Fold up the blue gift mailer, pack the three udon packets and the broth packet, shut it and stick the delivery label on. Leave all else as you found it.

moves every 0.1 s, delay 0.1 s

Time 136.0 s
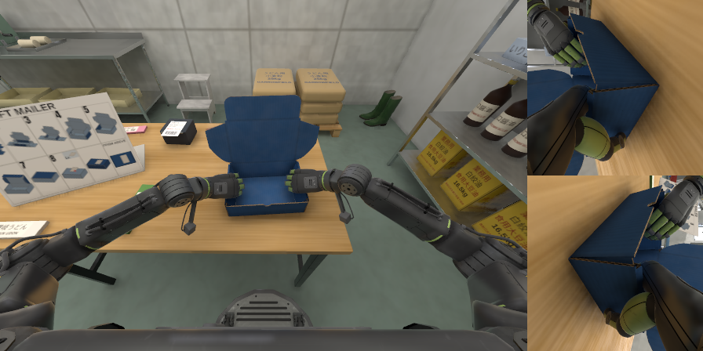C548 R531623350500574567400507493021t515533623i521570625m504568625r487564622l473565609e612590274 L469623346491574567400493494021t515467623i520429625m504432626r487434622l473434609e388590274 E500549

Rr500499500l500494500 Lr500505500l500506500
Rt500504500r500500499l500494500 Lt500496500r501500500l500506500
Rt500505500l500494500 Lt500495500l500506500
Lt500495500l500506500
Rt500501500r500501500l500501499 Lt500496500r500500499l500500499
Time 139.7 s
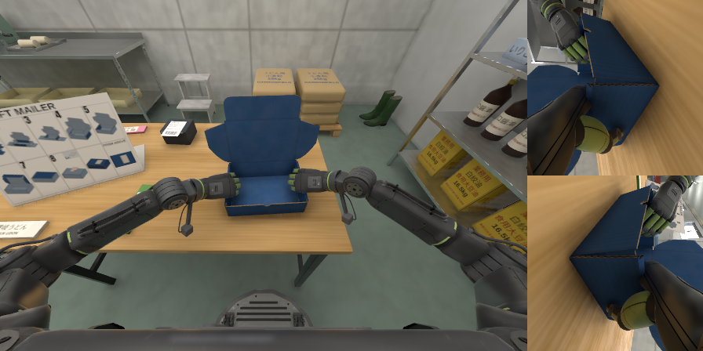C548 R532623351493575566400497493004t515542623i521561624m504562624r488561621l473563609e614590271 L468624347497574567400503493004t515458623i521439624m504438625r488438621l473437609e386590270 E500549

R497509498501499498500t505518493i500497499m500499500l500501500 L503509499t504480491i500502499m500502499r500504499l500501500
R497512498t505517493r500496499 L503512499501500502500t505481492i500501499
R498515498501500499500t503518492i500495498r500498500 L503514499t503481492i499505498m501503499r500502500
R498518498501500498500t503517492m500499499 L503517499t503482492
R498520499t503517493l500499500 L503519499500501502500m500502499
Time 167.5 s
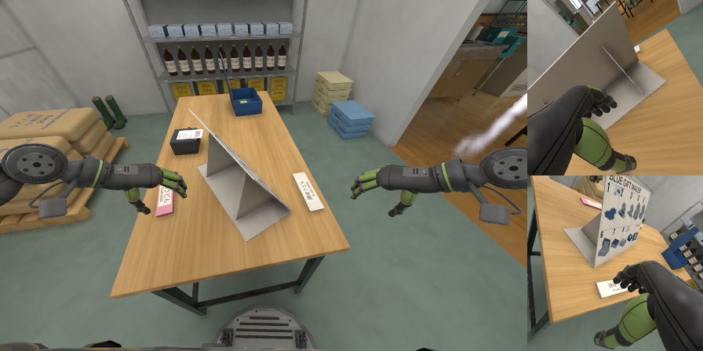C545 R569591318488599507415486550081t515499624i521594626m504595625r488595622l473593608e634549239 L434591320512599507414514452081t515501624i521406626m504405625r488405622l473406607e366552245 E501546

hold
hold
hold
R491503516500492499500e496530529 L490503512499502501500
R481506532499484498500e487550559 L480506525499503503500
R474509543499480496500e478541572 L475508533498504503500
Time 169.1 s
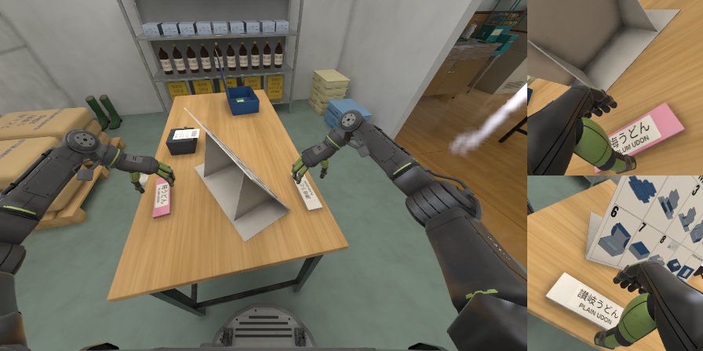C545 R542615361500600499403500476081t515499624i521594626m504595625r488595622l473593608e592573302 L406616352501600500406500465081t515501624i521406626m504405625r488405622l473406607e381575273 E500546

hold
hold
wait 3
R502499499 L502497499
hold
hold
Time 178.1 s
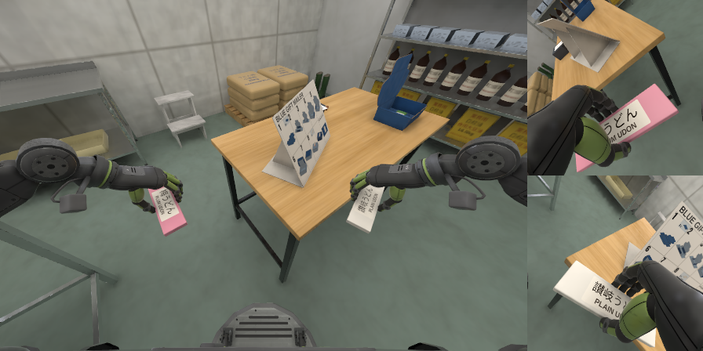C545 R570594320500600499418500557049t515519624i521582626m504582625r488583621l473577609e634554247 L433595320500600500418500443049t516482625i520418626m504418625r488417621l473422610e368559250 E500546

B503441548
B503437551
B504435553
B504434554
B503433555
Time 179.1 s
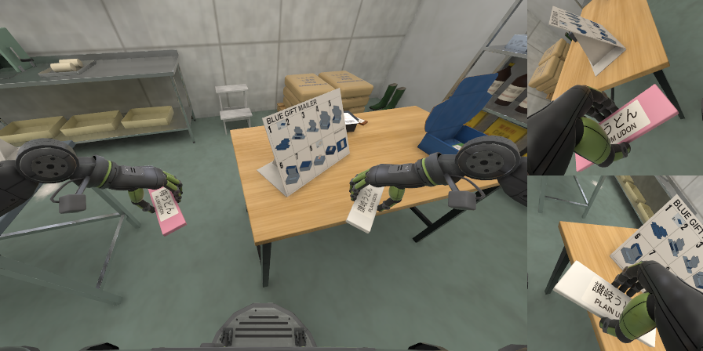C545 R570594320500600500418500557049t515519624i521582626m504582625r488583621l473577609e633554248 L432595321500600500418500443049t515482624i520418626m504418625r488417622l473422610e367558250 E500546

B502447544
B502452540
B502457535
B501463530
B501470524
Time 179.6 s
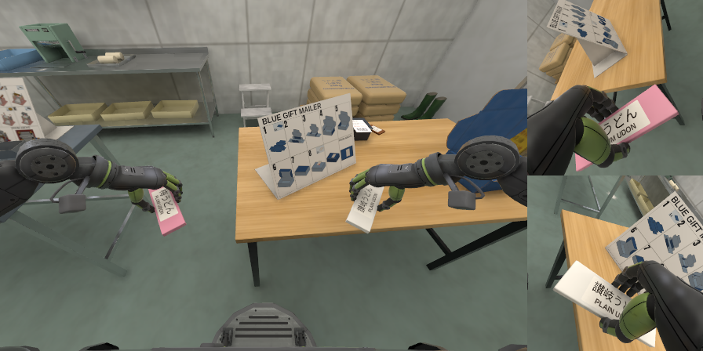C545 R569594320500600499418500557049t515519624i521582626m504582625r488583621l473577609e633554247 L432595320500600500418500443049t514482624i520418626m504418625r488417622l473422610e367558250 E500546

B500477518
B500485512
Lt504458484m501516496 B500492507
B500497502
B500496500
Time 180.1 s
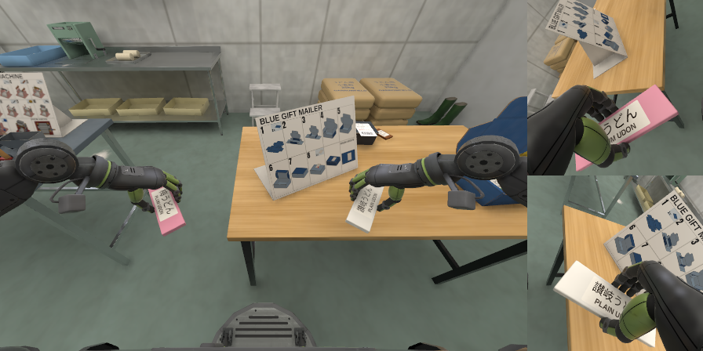C545 R569594320500600499418500557049t515519624i521582626m504582625r488583621l473577609e633554247 L432595320500600500418500443049t514482624i520418626m504418625r488417622l473422610e367558249 E500546

B500492500
L502498499500500500500 B500486500
B500481500
B501477501
B501473501
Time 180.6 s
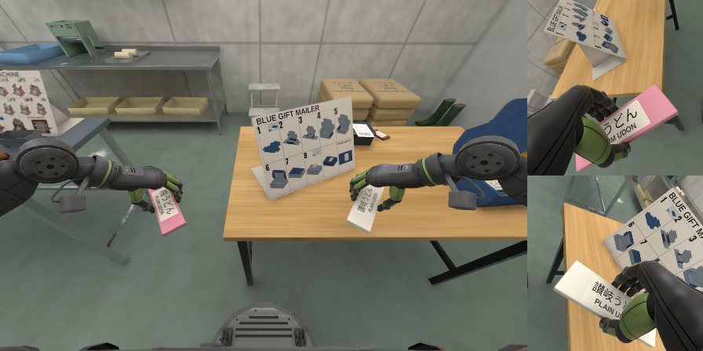C545 R570594320500600500418501557049t515519624i521582626m504582625r488583621l473577609e634554247 L433595320500600500418500443049t515482624i520418626m504418625r488417622l473422610e368558249 E500546

B501469501
B500465501
B500461502
B501456502
B501453501
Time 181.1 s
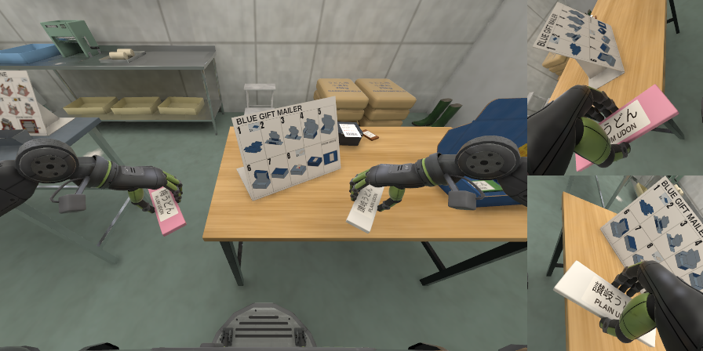C545 R570594320500600499418501557049t515519624i521582626m504582625r488583621l473577609e634554247 L433595320500600500418500443049t515482624i520418626m504418625r488417622l473422610e368558249 E500546

B501450501
B501447502
B501444502
Ri499474495m501484496 B500441502
B500438502
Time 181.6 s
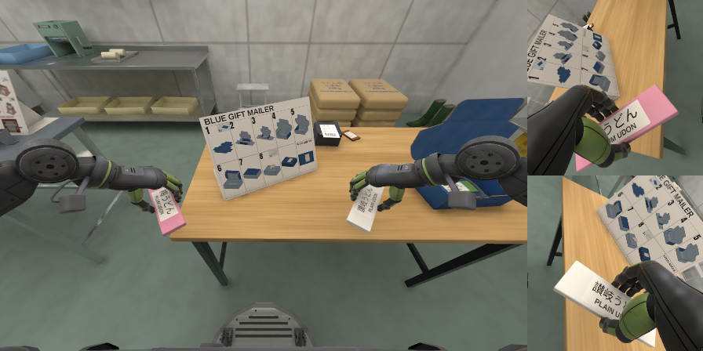C545 R570594320500600499418500557049t515519624i521582626m504582625r488583621l473577609e634554247 L433595320500600500418500443049t515482624i520418626m504418625r488417622l473422610e368558249 E500546

B501436502
Lt505458484r500504500 B501434502
B501433503
B501432503
B501431502
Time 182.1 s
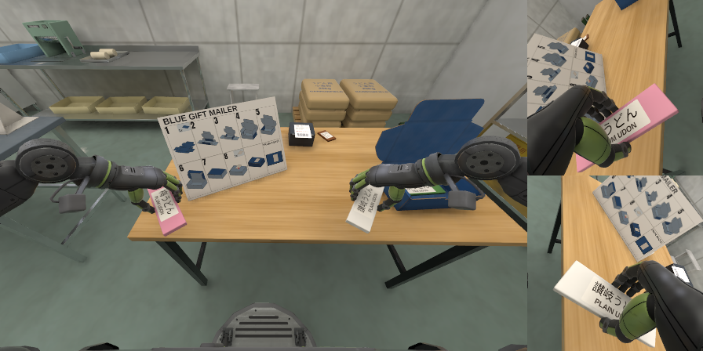C545 R570594320500600499418500557048t515519624i521582626m504582625r488583621l473577609e634554247 L432595320500600500418500443049t516482624i520418626m504418625r488418622l473422610e367558249 E500546

B501430502
B502429503
B502428503
B501428502
B501429502
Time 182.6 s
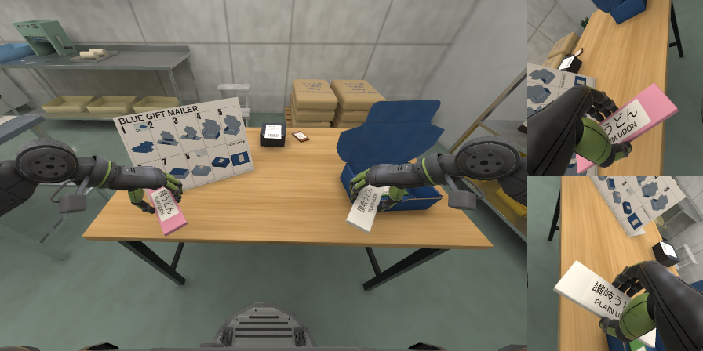C545 R570594320500600499418500557048t515519624i521582626m504582625r488583621l473577609e634554247 L433595320500600500418500443049t517482624i520418626m504418625r488418622l473422610e368558249 E500546

Lt502458484 B501430502
B501432502
B501433502
B501434503
B501436503
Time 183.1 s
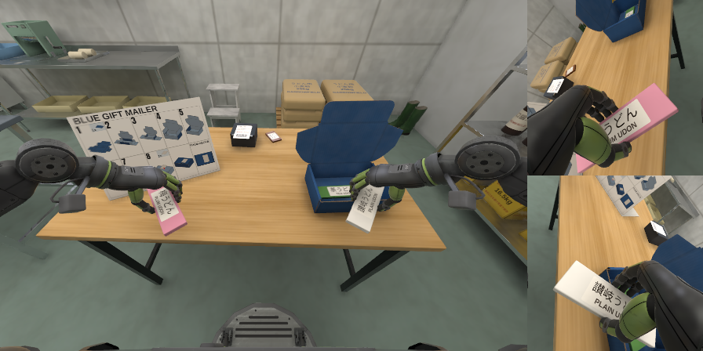C545 R570594320500600499418500557048t515519624i521582626m504582625r488583621l473577609e633554247 L432595320500600500418500443049t517482624i520418626m504418625r488418622l473422610e367558249 E500546

B501438502
B501440502
B501443502
Lt501459484 B501446502
B501449501
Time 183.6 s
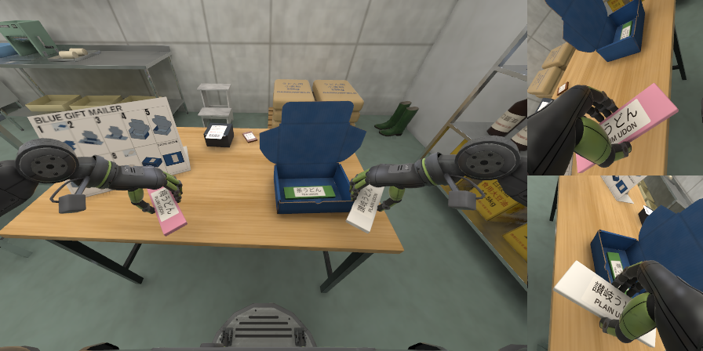C545 R570594320500600499418500557048t515519624i521582626m504582625r488583621l473577609e633554247 L432595320500600500418500443049t517482624i520418626m504418625r488418622l473422610e367558249 E500546

B500452502
B500456502
B501459501
B501464501
B500468501
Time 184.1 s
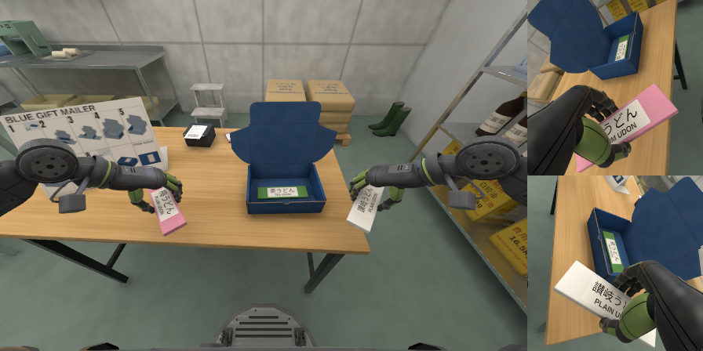C545 R570594320500600500418500557048t515519624i521582626m504582625r488583621l473577609e633554247 L432594320500600500418500443049t516482624i520418626m504418625r488418622l473422610e367558250 E500546

B500472501
B501476501
B501480501
B500485500
B500489500
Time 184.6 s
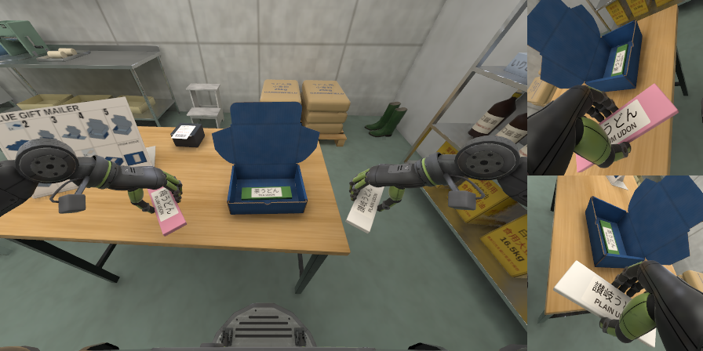C545 R570594320500600500418500557048t515519624i521582626m504582625r488583621l473577609e633554247 L432595320500600500418500443049t516482624i520418626m504418625r488418622l473422610e367558249 E500546

B500494500
hold
hold
R479501513500507500500
R461503527500515500500
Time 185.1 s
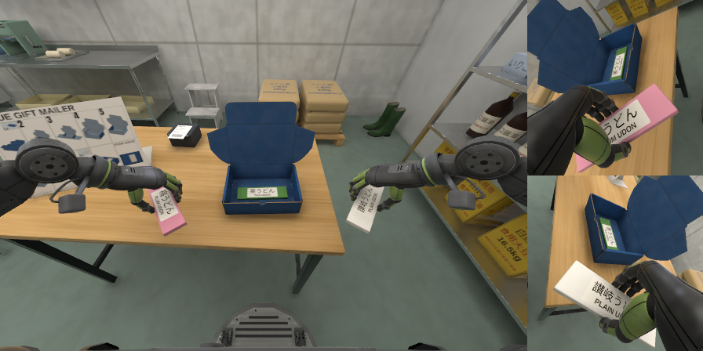C545 R570594320500600499418500557048t515519624i521582626m504582625r488583621l473577609e633554247 L432595320500600500418500443049t516482624i520418626m504418625r488418622l473422610e367558249 E500546

R452504534500518500500
R452503534500518500500
R452503533501519500500
R451503532501519500500
R451503530501519500500
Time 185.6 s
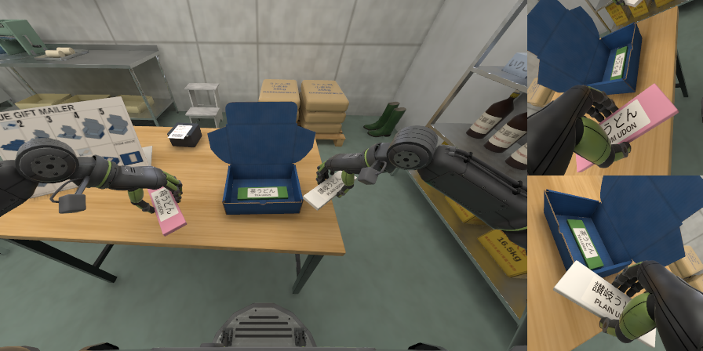C545 R546597336500600499439501579048t516519624i521582626m504582625r488583621l473577609e621569275 L432595320500600500418500443049t516482624i520418626m504418625r488418622l473422610e368558249 E500546

R450504528501520500500
R448505525501520500500
R446506521501518500500e444505539
R446507516501518499500e441502534
R446507513501519499500t504541484m500483495e439502528
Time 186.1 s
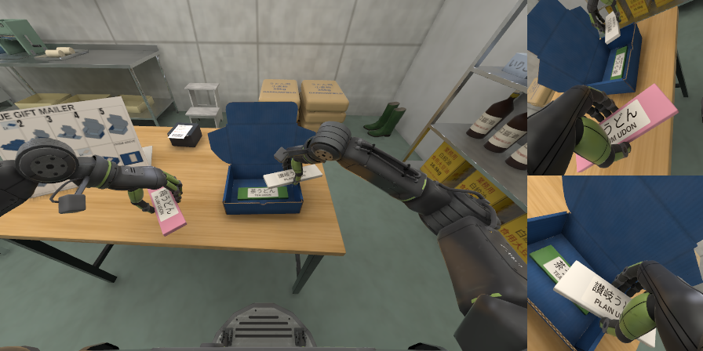C545 R519600351500600499470501595048t516519624i521582626m505582625r488583621l473577609e595575300 L433595320500600500418500443049t516482624i520418626m504418625r488418622l473422610e368558249 E500546

R450506511501518500500
R459507509501514500500
R477517504500508500500
R493528500
R502535499
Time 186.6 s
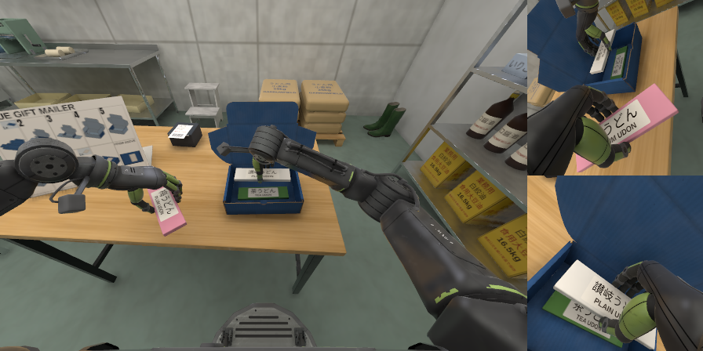C545 R496605357501600499497501600048t517518624i521582626m504582624r488582621l473577609e569577309 L433595320500600500418500443049t516482624i520418626m504418625r488418622l473422610e368558249 E500546

R503536499501500500500 Lt501459485m500516495r500504499
R501529499
R500519499e501507496
R500511499e501503498
R502506499t501532490i500480497m500488497r500497500e501502499
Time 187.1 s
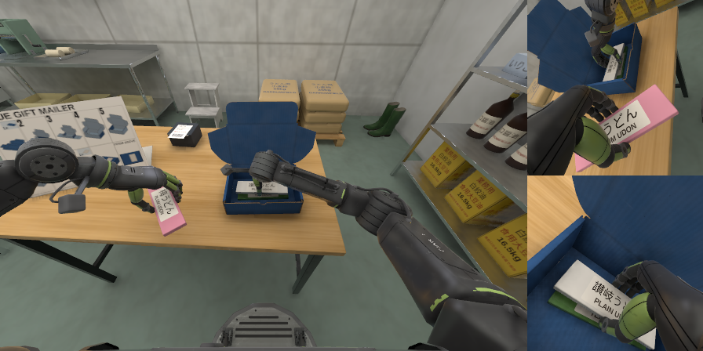C545 R496622357501600500497500600048t517518624i521582626m504582624r488582621l473577609e569585306 L433595320500600500418500443049t515482624i520418626m504418624r488418621l473422610e368558249 E500546

R502502499t500511498i500493499m500496499r500499500
Rt500499500i500501500m500501500r500501500l500501500
Rt500497500i500503500m500503500r500504500l500504500
Rt500496500i500505500m500505500r500506500l500505500
Rt499485499i500512499m500513500r500510500l500510500
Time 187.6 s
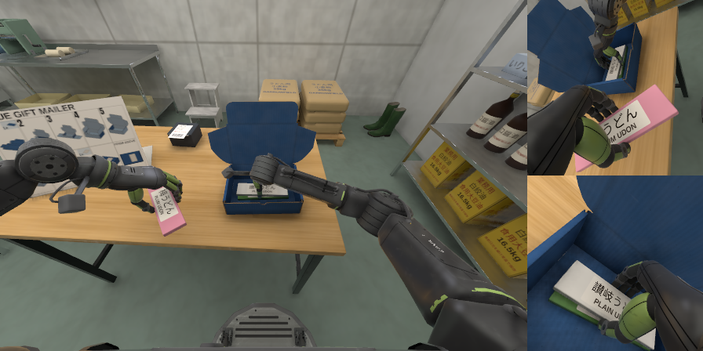C545 R496624357500600500497500600053t517515624i521584625m504583625r488583621l473578609e569585305 L433595320500600500418500443049t515482624i520418626m504418624r488418621l473422610e368558249 E500546

Rt499487500i500508500m500509501r500505500
Rt499493500i500502500m500502501r500501500
Rt499500500i500496500m500495500l500503499
Ri500496500m500496500
hold
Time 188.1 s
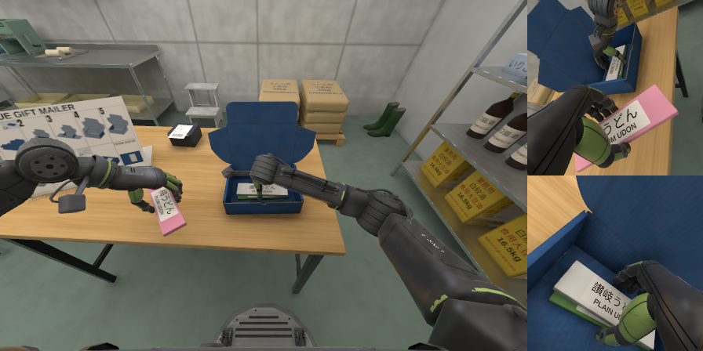C545 R496624357501600500497500600073t516503624i521591625m504591625r488590621l473589609e569585305 L433595320500600500418500443049t515482624i520418626m504418624r488418621l473422610e368558249 E500546

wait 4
R502499499 Lt503458484
hold
hold
hold
R500477500
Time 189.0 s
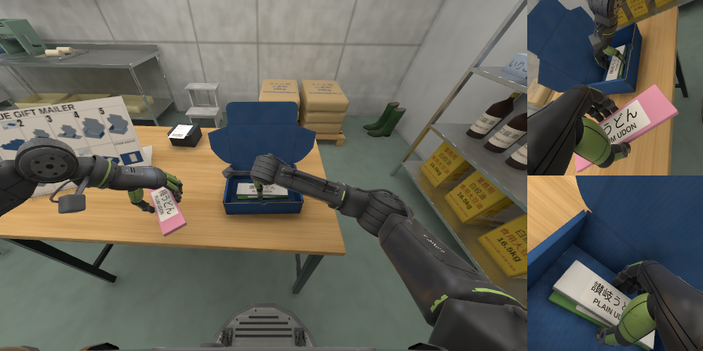C545 R496624357500600500497500600070t515504624i521589625m504589625r488590621l473590609e570585305 L433595320500600500418500443049t515482624i520418626m504418624r488418621l473422610e368558249 E500546

R502454499t500502500i500499500r500499500l499501500
R511439494501497501500t500501500m500499500e511473509
R526440488501492501500t500501500m500499500r500497500l500499500e528473504
R546453481503485501500t500507500i500496500m500498500
R561470474504478501500t500504500i500496500m500495500r500496500l500497500
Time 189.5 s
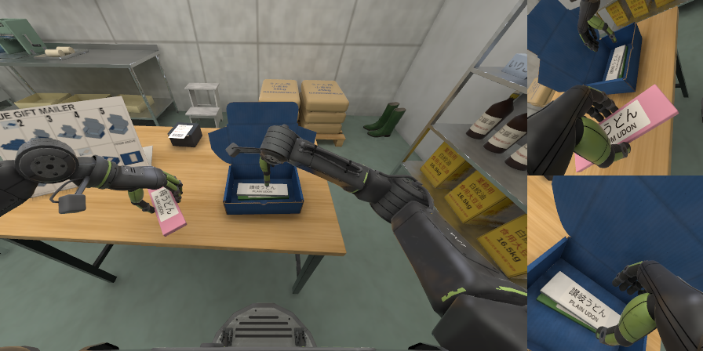C545 R504599354500600502489498599068t515505624i521588625m504589625r488588621l473589609e576576308 L433595320500600500418500443049t515482624i520418626m504418624r488418621l473422610e368558249 E500546

R569480471505475502500t500511500i500494500m500497500
R570483470505475502500t500503500m500496500r500496500l500496500 L505499502500498500500
R570483470505479502500t500506500i500496500m500498500e573483434 L521501515500490500500
R569482470506484502500t500512499i500493500m500495500r500496500l500496500e566475424 L538503530500482501500
R565482472506490504500t500501500i500499500m500499500 L546504536500478501500
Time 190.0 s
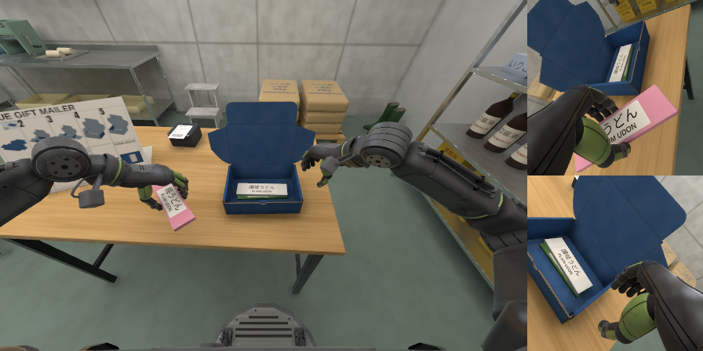C545 R539589339494599511451488586052t515515624i521581625m504583625r488583621l473584609e615571284 L438595325500600500424500435049t515482624i520418626m504418624r488418621l473422610e369562254 E500546

R563483473506494505500t500508499i500495499m500496499r500496500l499497500 L547503536501477500500
R557484474506496504500t499495501i501500500m500496500 L547503535501477500500
R551485476506497503500i500500501 L549503535501476500500
R533489484504498502500i500501501 L552504532501476500500
R514495494t500498500 L555506529501477500500
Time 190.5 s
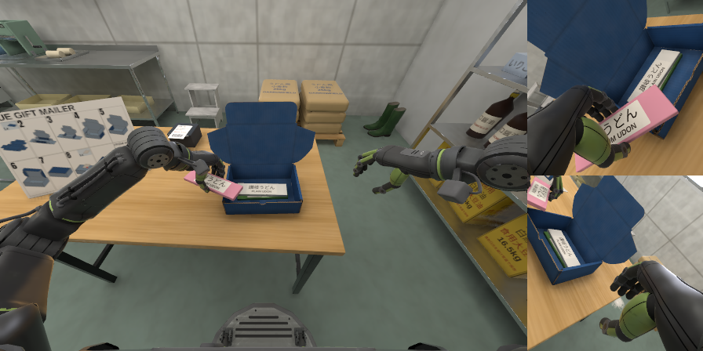C545 R569581327486597521444475579046t515517625i521578626m504578625r488579621l472580609e634548240 L463598344500600499458500409049t515482624i520418626m504418624r488418621l473422610e389579285 E500546

L558507526501478500500
L559508522500479500500
L556507517501481500500
L549506513501483501500
L532513508501488500500
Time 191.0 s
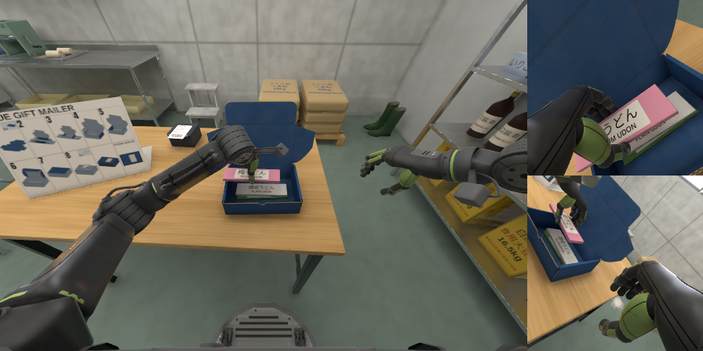C545 R570581326485597521444475579046t515516625i521577626m504577625r488578621l472580609e634544235 L493603356500600499495499400049t515482624i520418626m504418624r488418621l473422610e422583305 E500546

L512524503
L500530500e498512494
L498527499
L499521499
L500518499
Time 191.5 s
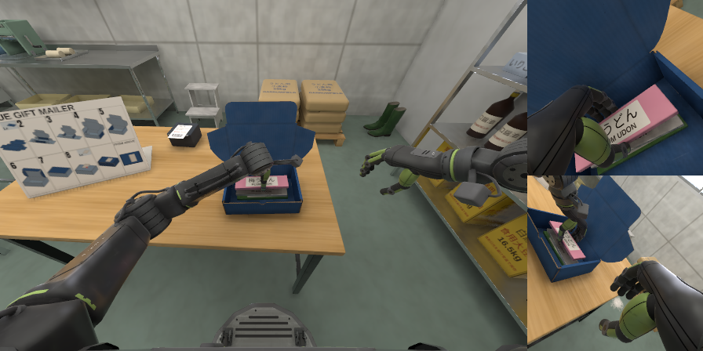C545 R570580326486597521444475579046t515516625i521577626m504577625r488578621l472580609e634545235 L499616358500600500502500400049t515482624i520418626m504418624r488418621l473422610e431587305 E500546

L500512499
L499508499t503463488i500523496m501515496
Lt501482496i500511499m500507498r500502500
L499500499t500501500i500499500m500499500r500499500
Lt499502500i500497500m500497500r500497500l500497500
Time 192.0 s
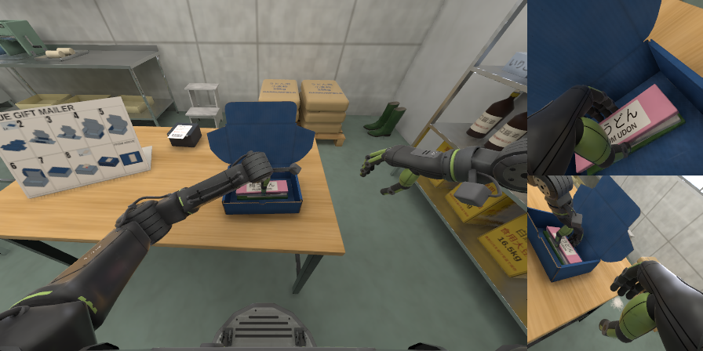C545 R570580326486597521444475579046t515516625i521577626m504577625r488578621l472580609e634544235 L499621358500600500502500400050t516483624i520418626m504418624r488418621l473422610e431590303 E500546

Lt500503500i500495500m500495500r500495500l500495500
Lt500515500i500488500m500488501r500489500l500491500
L499499499i500491500m500491501r500493500l500492500
Lt500508500i500498500m500497501r500499500
Li500504500m500504500l500497499
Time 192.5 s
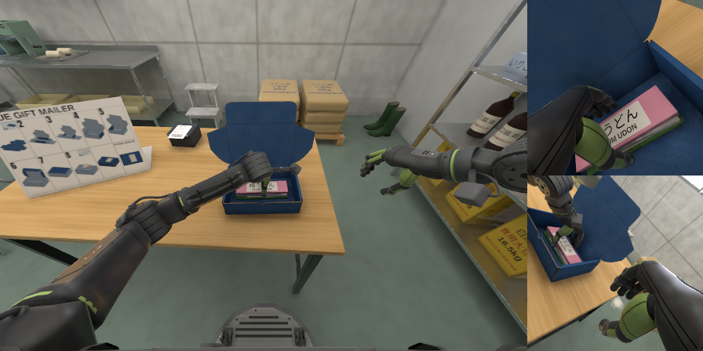C545 R570580326486597521444475579046t515516625i521577626m504577625r488578621l472580609e634544235 L499621358500600500502500400076t515497625i520407626m504407625r488408621l473412610e431590303 E500546

Lt500498500r500502500l500497499
hold
Lt500499500i501501500
hold
hold
hold
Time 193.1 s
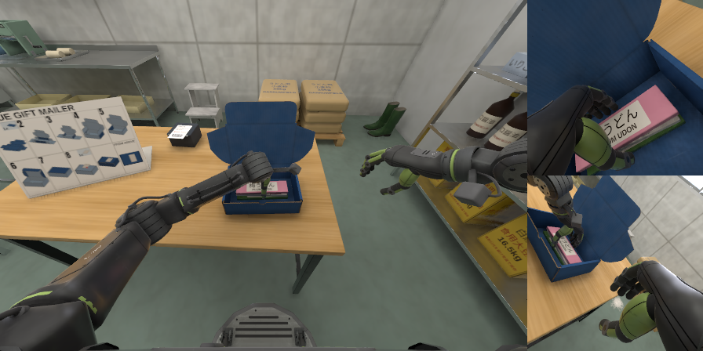C545 R570580326485597521444475579046t515516625i521577626m504577625r488578621l472580609e634544235 L499621358500600500502500400070t515496624i521411626m504411625r488411621l473409609e431590303 E500546

hold
R498498499
R497498499
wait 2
L499478498
L496456496i500499500m500499500r500499500l500499500
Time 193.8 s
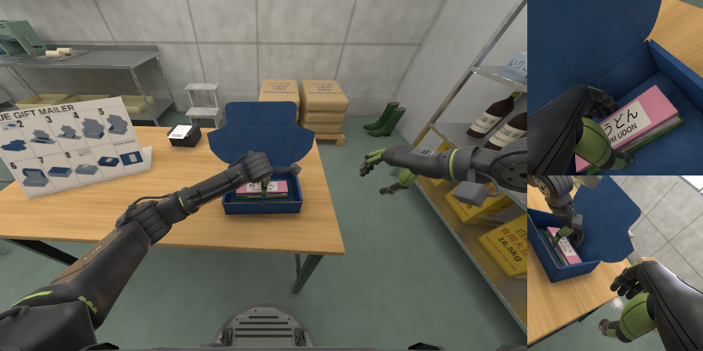C545 R570580326486597521444475579046t515516625i521577626m504577625r488578621l472580609e634545235 L499621358500600500502500400070t515496624i521411626m504411625r488411621l473409609e431590303 E500546

L483446491501502500500e487477509
L467449484501505500500t500502500i500498500m500498500r500498500l500498499
L450463477501508500500
L439479472501511500500t500503500i500497500m500497500r500497500l500498499
L434488471502512500500m500498500r500498500
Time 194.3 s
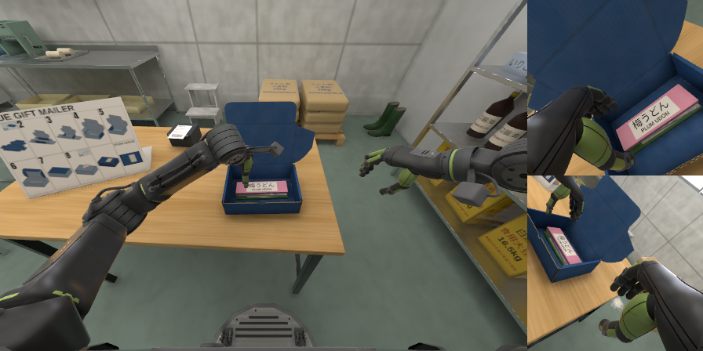C545 R569580326485597521444475579046t515516625i521577626m504577625r488578621l472580609e634545235 L483597350501600502493502400073t515497624i521409626m504409625r488409621l472407608e419582304 E500546

L433490470502511500500t500502500i500498500m500498500r500498500
L433492471501510502500l500499500e433486447
L433495474501509504500t500501500m500499500r500499500l500499500
L431499481502507507500l500499500
L429502487502506510500t500501500i500499500m500499500r500499500
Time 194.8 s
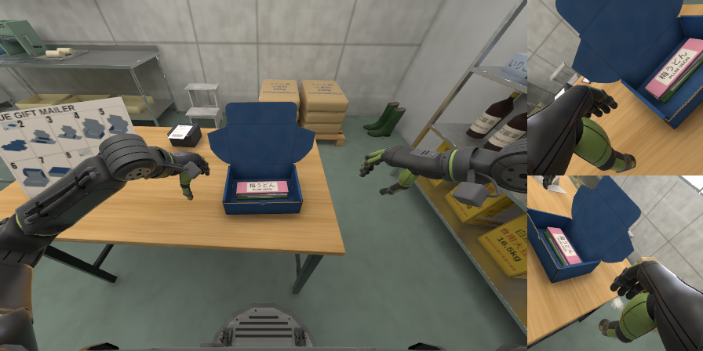C545 R570581326485597521444475579046t515516625i521577626m504577625r488578621l472580609e634545235 L448593336497600506474506403078t515500624i521407626m504407625r488406621l472405607e384577279 E500546

L427503487502505511500
L427503483502505511500l500499500
L432503477502505511500
L437503473502504510500i500499500m500499500r500499500e497422432
L440503468503504510500e511428438
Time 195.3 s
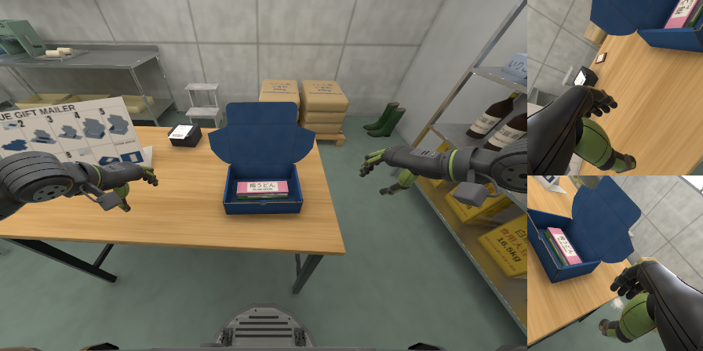C545 R570580326486597521444475579046t515516625i521577626m504577625r488578621l472580609e635545236 L410595327478597512464503407080t515501624i521406626m504406625r488405622l472404607e366550242 E500546

L440502464503504510500e520437443
L449503463502504510500e523451455
L459502467502504509500e522465467
L476501479501503505500
L490500492
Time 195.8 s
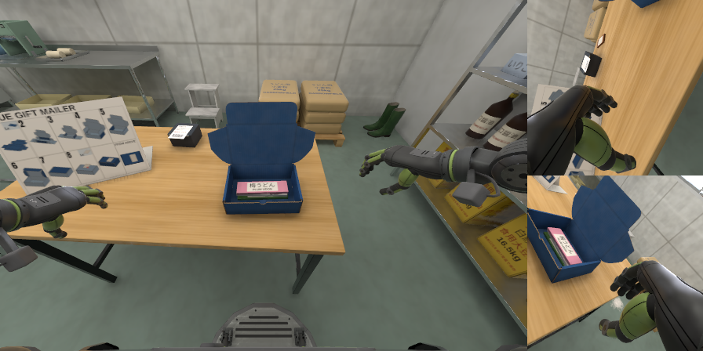C545 R570580326486597521444475579046t515516625i521577626m504577625r488578621l472580609e634545236 L382596309463591518456500410080t515501624i521405626m504405625r487405622l472404607e375519215 E500546

L498501500500500501500
hold
hold
hold
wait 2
L501500502
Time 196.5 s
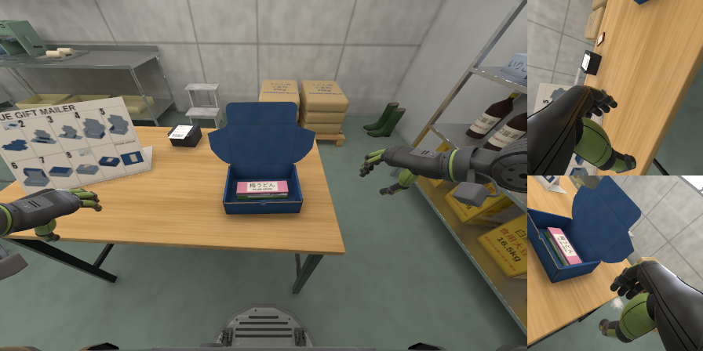C545 R570580326486597521444475579046t515516625i521577626m504577625r488578621l472580609e634545236 L381596309462590519456500410080t515501624i521405626m504405625r487405622l472404607e377517213 E500546

hold
hold
hold
B500500498
B500503492
B501509480
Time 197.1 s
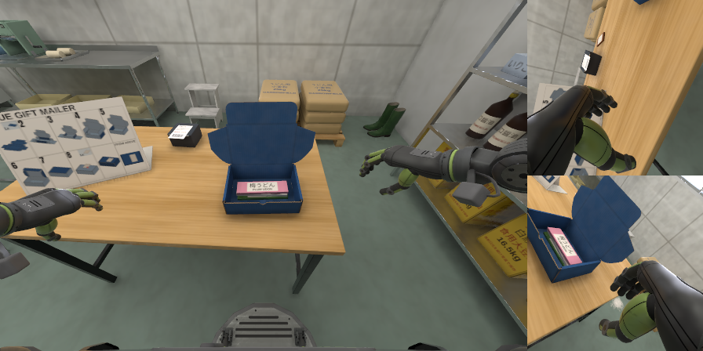C545 R570580326486597521444475579046t515516625i521577626m504577625r488578621l472580609e634545236 L381597309462591519456500410080t515501624i521405626m504405625r487405622l472404607e377518213 E500546

B502515467
B503519455
B503524445
B504528436
R500500501 B505530430
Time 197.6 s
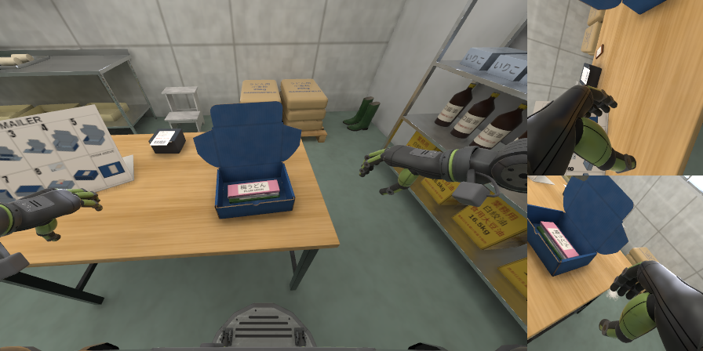C545 R570580326486597521444475579046t515516625i521577626m504577625r488578621l472580609e634545236 L381596309462590519456500410080t515501624i521405626m504405625r487405622l472404607e376518213 E500546

B505531426
B505533424
B505533423
B505532426
B505530431
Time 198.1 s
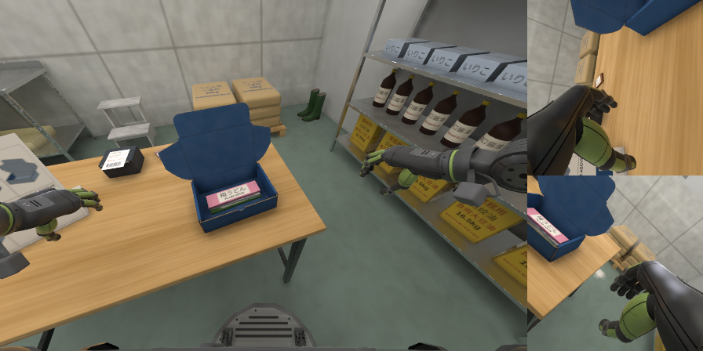C545 R570580326486597521444475579046t515516625i521577626m504577625r488578621l472580609e634545236 L381597309462590519456500410080t515501624i521405626m504405625r487405622l472404607e377518214 E500546

B504527437
B504523445
B503519456
B502514468
B501508481
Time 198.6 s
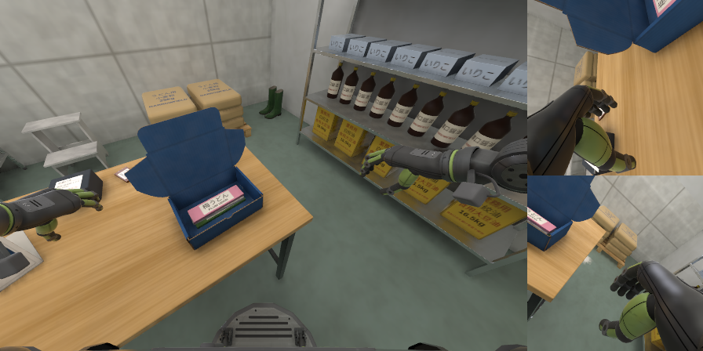C545 R570580326486597521444475579046t515516625i521577626m504577625r488578621l472580609e635545236 L381597309462591519456500410080t515501624i521405626m504405625r487405622l472404607e377518213 E500546

L502499500500500500500 B500503492
hold
hold
hold
hold
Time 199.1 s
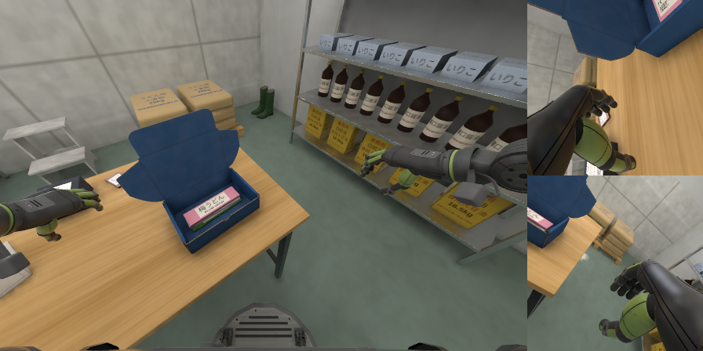C545 R570580326486597521444475579046t515516625i521577626m504577625r488578621l472580609e634545236 L381597309462591519456500410080t515501624i521405626m504405625r487405622l472404607e376518214 E500546

L497500505
L488501524
L479503546
L474504557
L472504559
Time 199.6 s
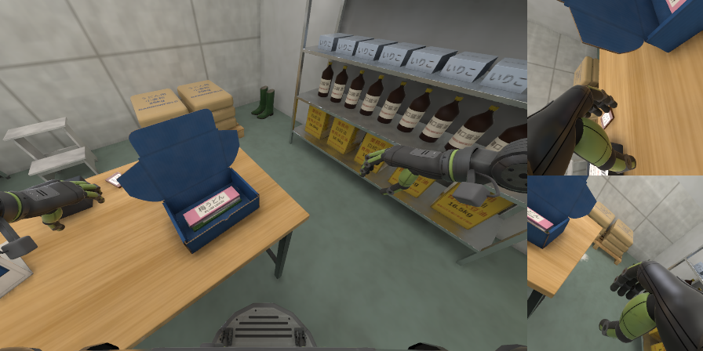C545 R570580326486597521444474579046t515516625i521577626m504577625r488578621l472580609e634545236 L376597319462591519456500410080t515501624i521405626m504405625r488405622l472404607e372523222 E500546

L472503557
L473505556
L473511555
L474518554e511566554
L476526552e519550555
